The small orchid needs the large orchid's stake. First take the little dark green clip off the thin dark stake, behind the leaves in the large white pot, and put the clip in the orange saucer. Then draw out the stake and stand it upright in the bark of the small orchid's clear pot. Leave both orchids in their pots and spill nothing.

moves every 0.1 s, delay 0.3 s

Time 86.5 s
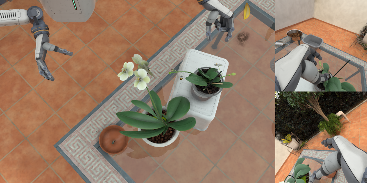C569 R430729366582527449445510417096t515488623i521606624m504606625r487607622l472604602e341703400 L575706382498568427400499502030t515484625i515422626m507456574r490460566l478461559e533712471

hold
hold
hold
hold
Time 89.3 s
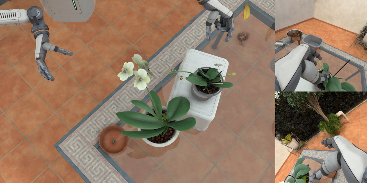C569 R430729366582527449445510417096t515488623i521606624m504606625r487607622l472604602e341703400 L575706382498568427400499502030t515484625i515422626m507456574r490460566l478461559e533712471

hold
hold
hold
hold
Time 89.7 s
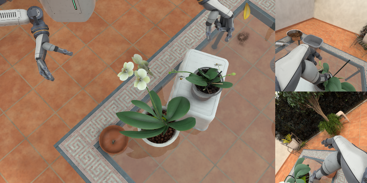C569 R430729366582527449445510417096t515488623i521606624m504606625r487607622l472604602e341703400 L575706382498568427400499502030t515484625i515422626m507456574r490460566l478461559e533712471

hold
hold
hold
hold
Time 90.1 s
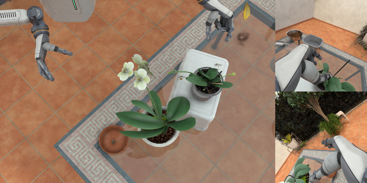C569 R430729366582527449445510417096t515488623i521606624m504606625r487607622l472604602e341703400 L575706382498568427400499502030t515484625i515422626m507456574r490460566l478461559e533712471

done
